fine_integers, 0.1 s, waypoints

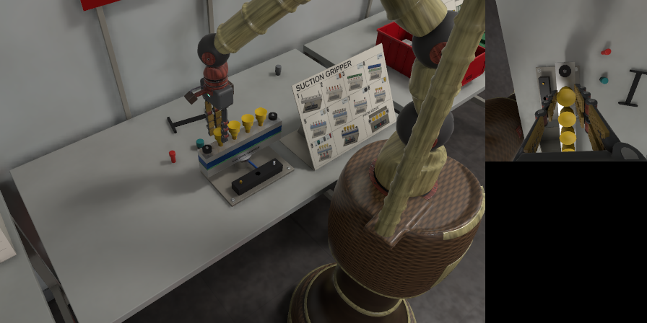R 505 258 200, 1 -1 -100, 99 -13 1, 37. Base. Camera -195 831 1018, 50 -48 -72, -70 -72 -1
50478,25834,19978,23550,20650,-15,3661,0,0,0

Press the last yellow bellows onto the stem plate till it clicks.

50463,25850,20005,23635,20726,55,5179,4,-54,0
